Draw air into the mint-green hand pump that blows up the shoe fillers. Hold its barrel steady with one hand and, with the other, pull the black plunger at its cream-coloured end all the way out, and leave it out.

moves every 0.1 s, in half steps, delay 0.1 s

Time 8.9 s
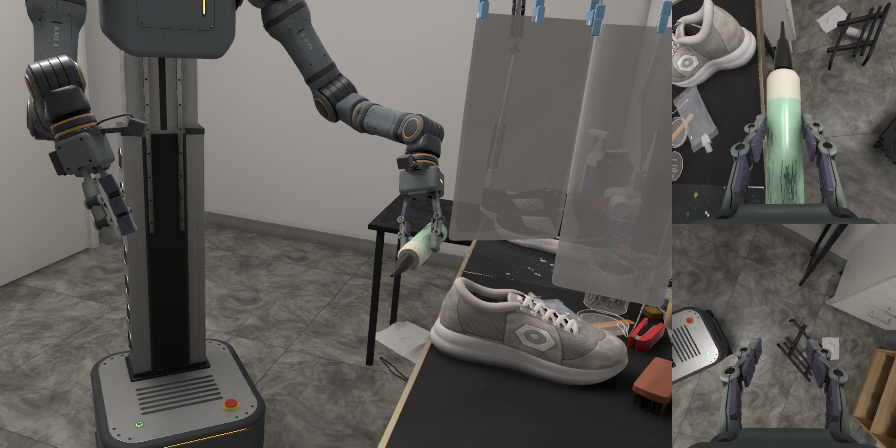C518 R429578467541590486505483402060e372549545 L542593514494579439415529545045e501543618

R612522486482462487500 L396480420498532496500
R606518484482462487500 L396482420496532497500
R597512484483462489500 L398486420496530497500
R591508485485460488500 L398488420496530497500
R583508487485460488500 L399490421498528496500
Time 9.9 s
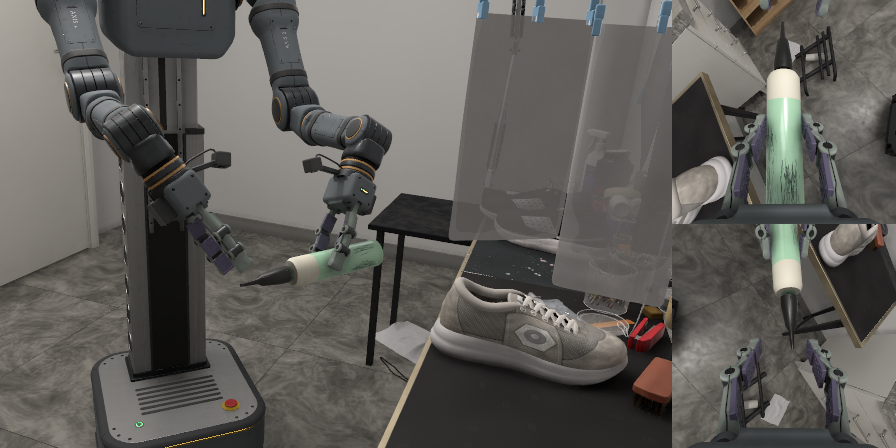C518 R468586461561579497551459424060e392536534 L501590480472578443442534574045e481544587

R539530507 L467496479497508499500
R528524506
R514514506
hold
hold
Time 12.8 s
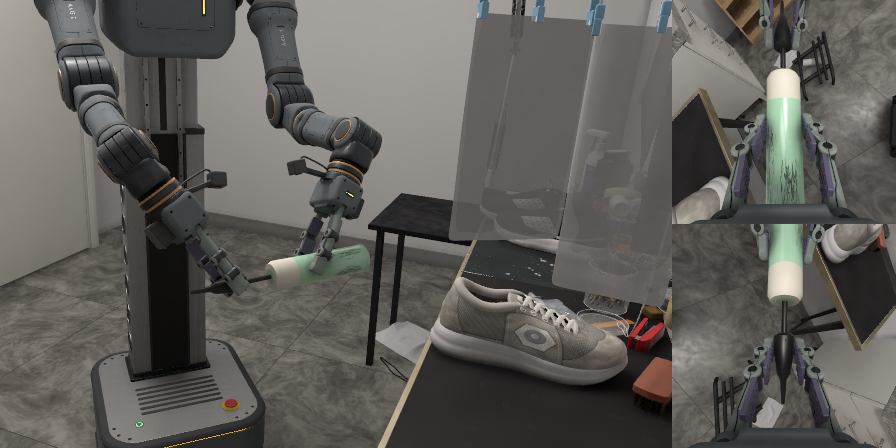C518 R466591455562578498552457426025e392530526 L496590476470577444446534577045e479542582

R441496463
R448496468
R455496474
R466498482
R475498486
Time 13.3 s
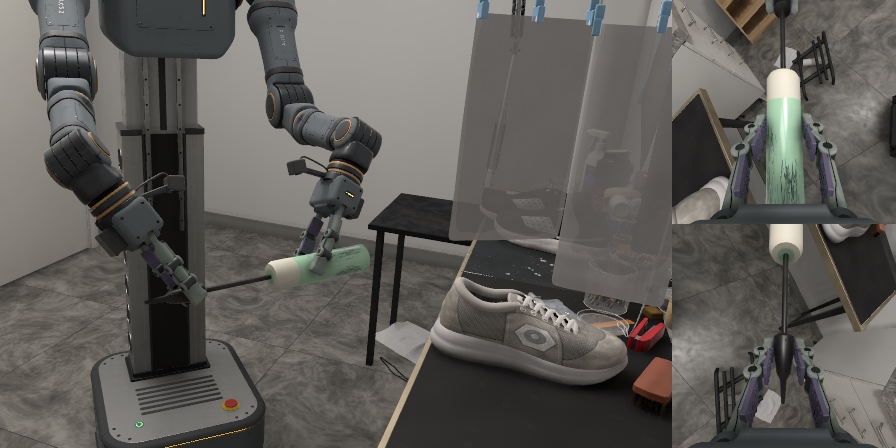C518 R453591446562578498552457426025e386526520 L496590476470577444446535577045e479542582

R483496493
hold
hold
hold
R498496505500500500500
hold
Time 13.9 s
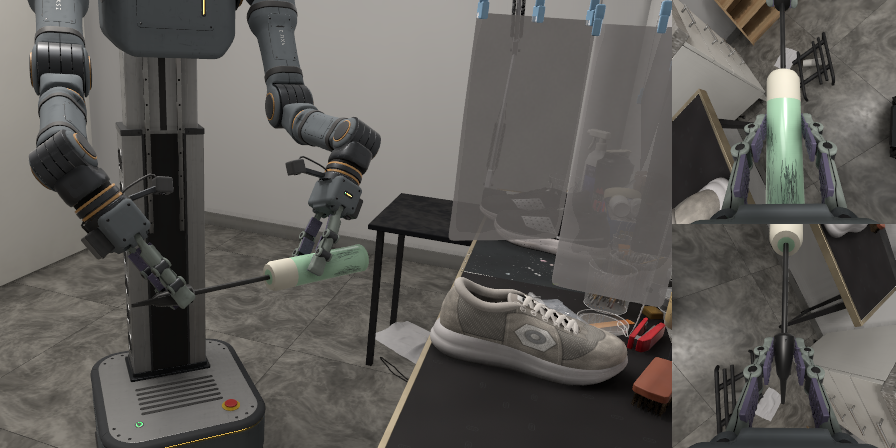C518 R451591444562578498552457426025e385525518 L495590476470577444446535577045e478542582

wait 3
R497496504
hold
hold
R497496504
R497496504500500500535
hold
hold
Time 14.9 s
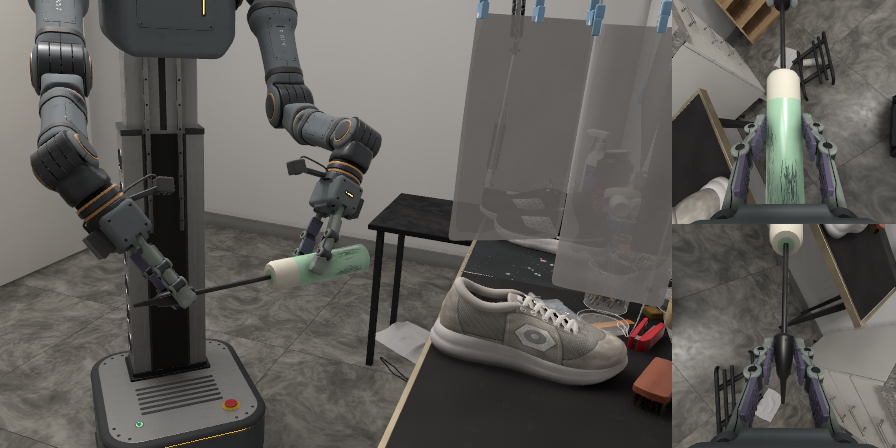C518 R451591444562578498552457426026e385525518 L496590476470577444446535577045e478542582

hold
hold
hold
R496494505
R475474499498500501500
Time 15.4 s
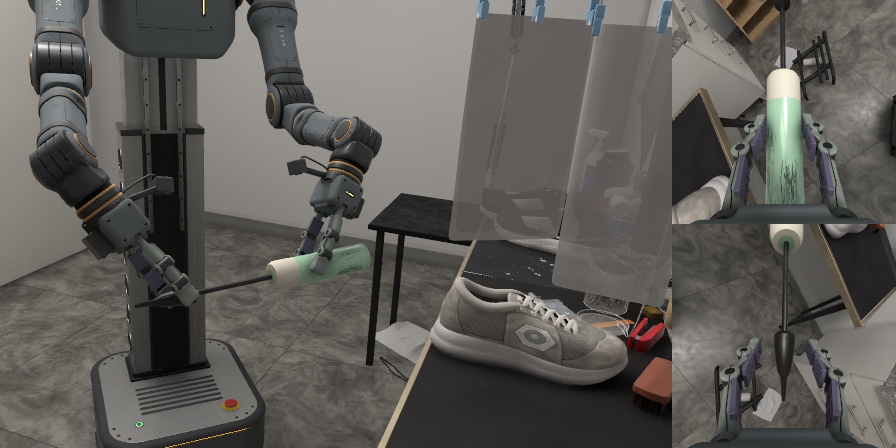C518 R451591444562578498552457426060e385524518 L496590476470577444446535576045e479543583

R448452495
R430434491
R427430490500500500500 L500496504
R433432487 L520496521502496499500
R442438487 L546498542503494501500
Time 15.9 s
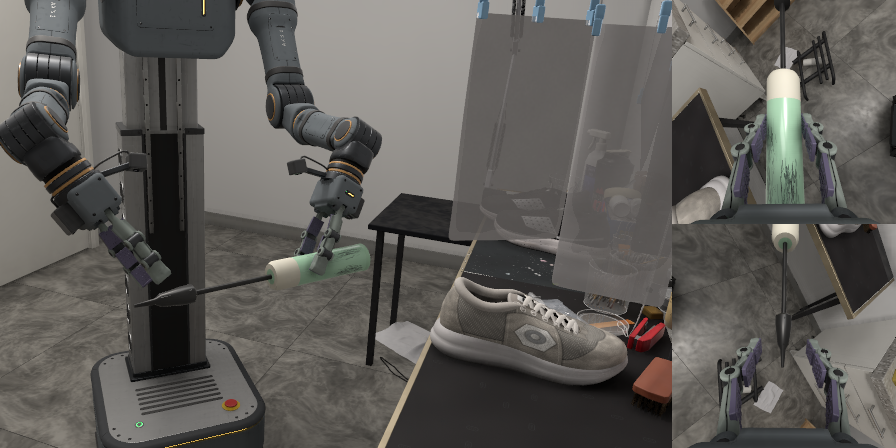C518 R439580441562579497552456427060e376531520 L496590476470577444446535576045e479543583

R452446486 L573498564503490501500
R462452488 L588498576504490503500
R476468492 L596500583503490501500
L599502584503490501500
R496494502 L599504584503492501500
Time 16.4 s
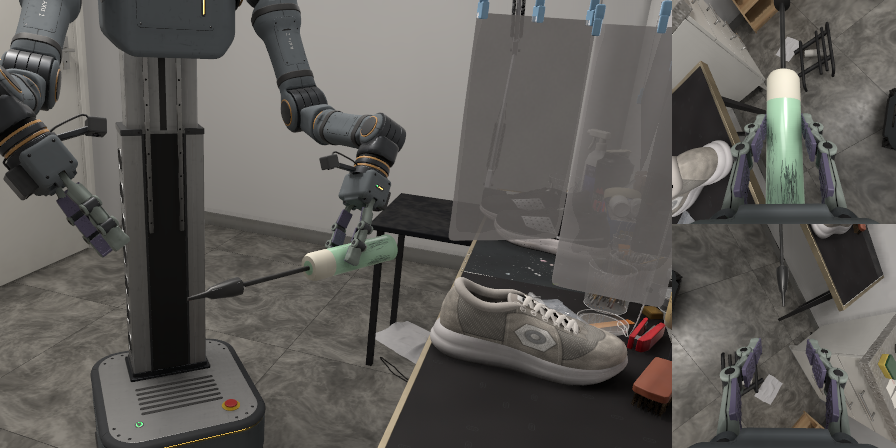C518 R430570438562579497552457427060e371529518 L511590490473578444440533573045e487545594

L598506582501494502500
L598510582501494502500
L598510582501492502500
L598510582504490503500
L600508581504488503500
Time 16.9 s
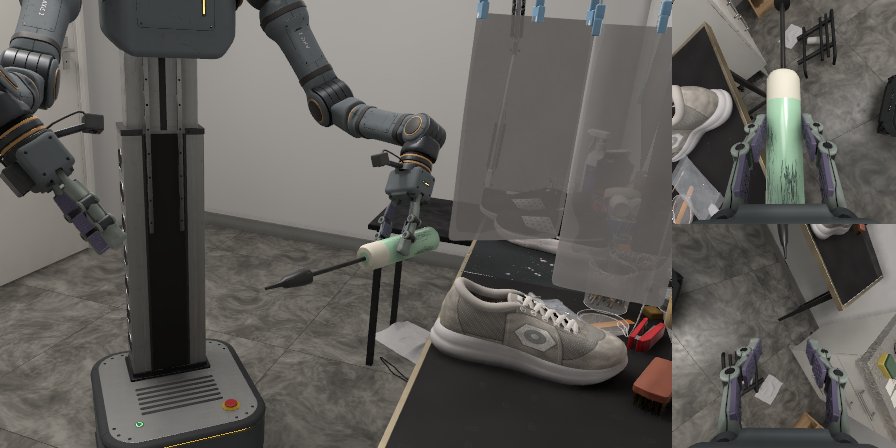C518 R430569438562579498552457427060e371529517 L536592511476578443435530570045e504540611

L600506581504482503500
L598502582501478502500
L598496582501472502500
L598492582504468503500
L598490582504464503500
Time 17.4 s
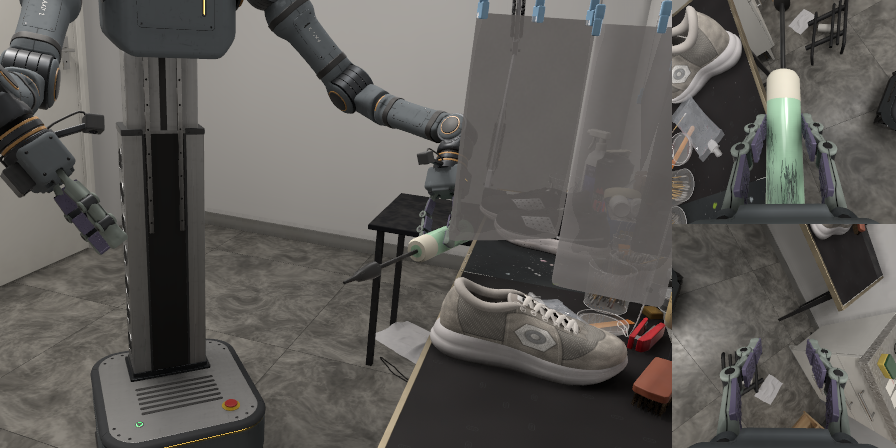C518 R430569438562579498552457427060e371529517 L557593527482579441425528560045e512534620

L598492582505462504500
L596498579502460504500
L591508577504460503500
L579524567504466503500
L565538557503474501500
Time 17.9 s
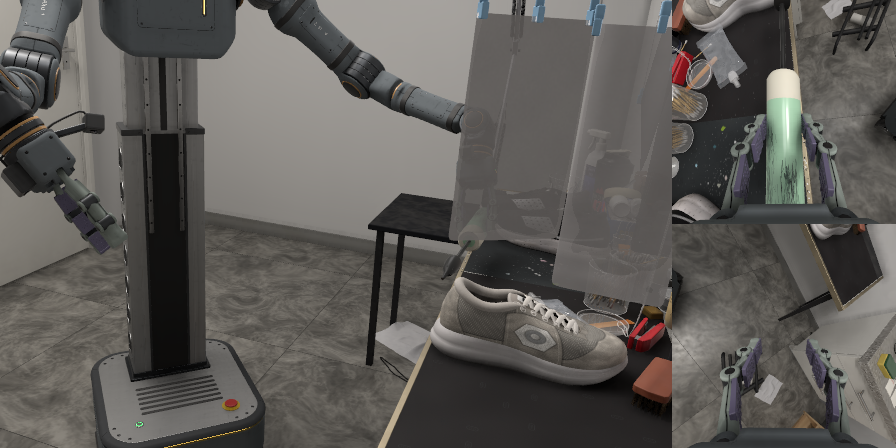C518 R430569438562579498552457427060e371529517 L582594548498580440409523533045e519526628

L544550538503484501500
L525554523502492499500
L510546511
L500536504
L496520502
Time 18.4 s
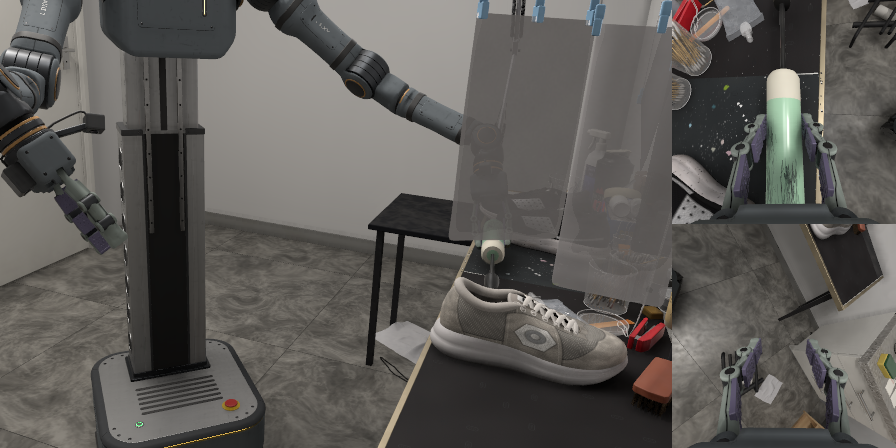C518 R430569438562579498552457427060e371529517 L591605555503580441406522524045e520526617

hold
hold
hold
L496498502
L496498502502500499529
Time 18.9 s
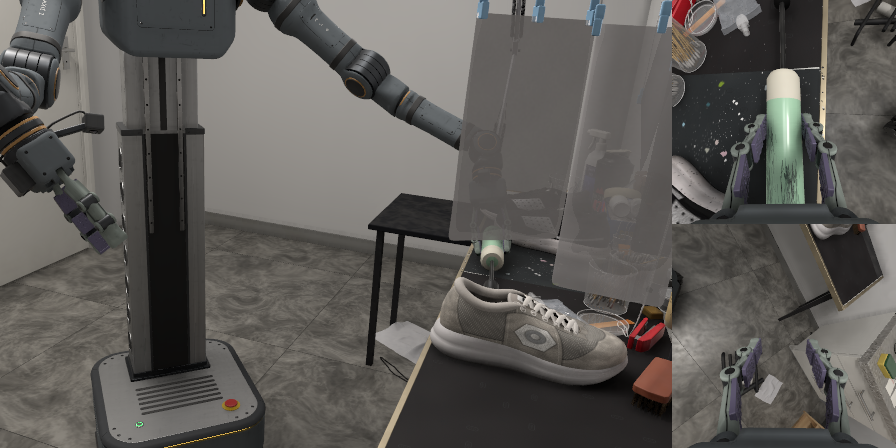C518 R430569438562579498552457427060e371529517 L591607555504580441406522524045e520526616

hold
hold
hold
R496498502
hold
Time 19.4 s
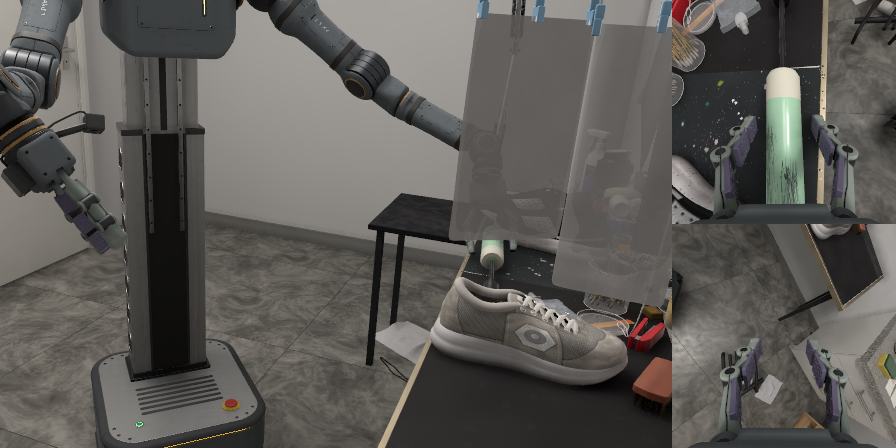C518 R430569438562579498552457427060e371529517 L591607555504581441406522525074e520526616

L496492502
L499466512
L497432520
L480402517
L456392502
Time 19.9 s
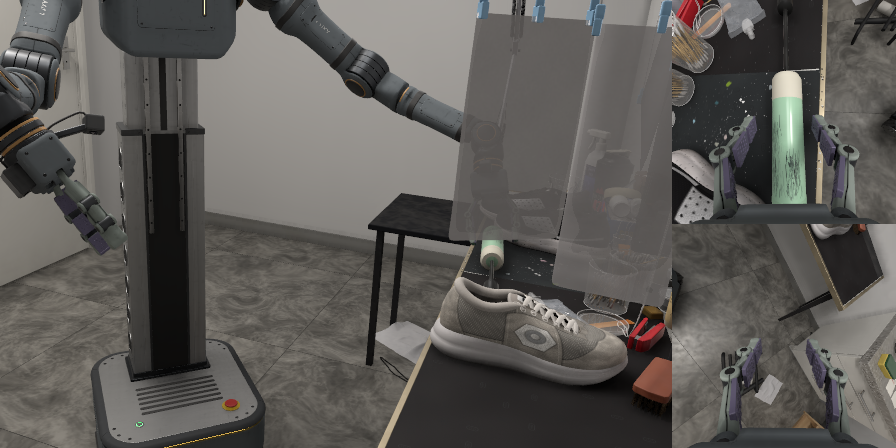C518 R430570438562579498552457427060e371529517 L591597557505581442406523524074e520525629

L433406478
L417428457
L415448447
L424458451
L449472470
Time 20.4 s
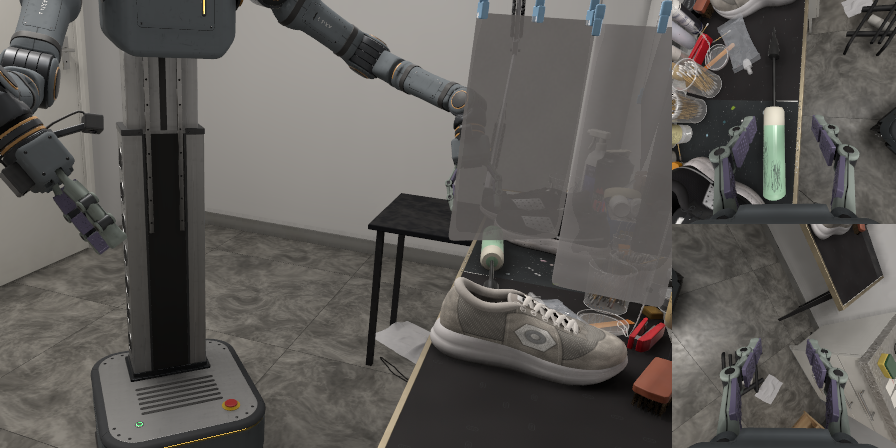C518 R429570438562579498552457426060e371528517 L576583550505581442406523524074e522517643

L476484488
hold
hold
hold
hold
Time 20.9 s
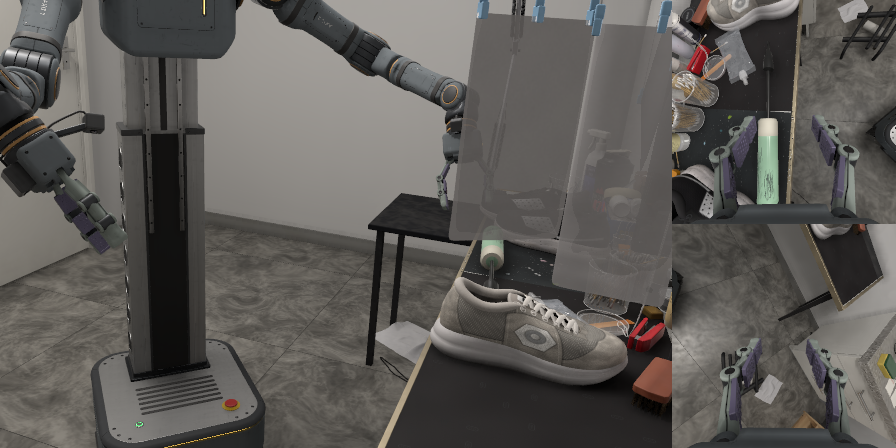C518 R430569438562579498552457427060e371529517 L572580547504581441406522524074e522516644

hold
L495496503
hold
hold
hold
hold
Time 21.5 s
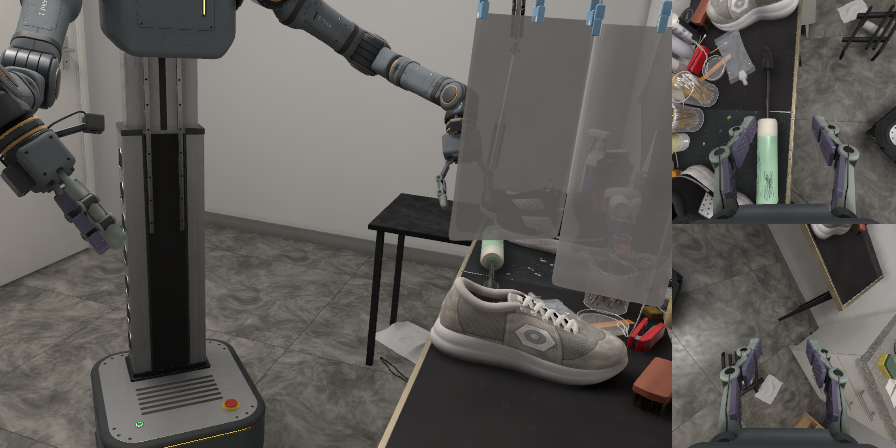C518 R430569438562579498552457427060e371529517 L572580547504581441406522525074e522515645

hold
hold
hold
hold
hold
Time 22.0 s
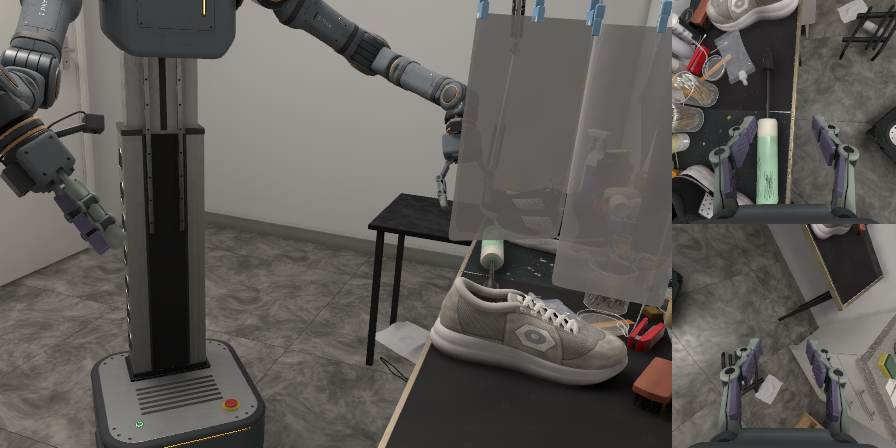C518 R430569438562579498552457427060e371529517 L572580547504581441406522525074e522515645

done
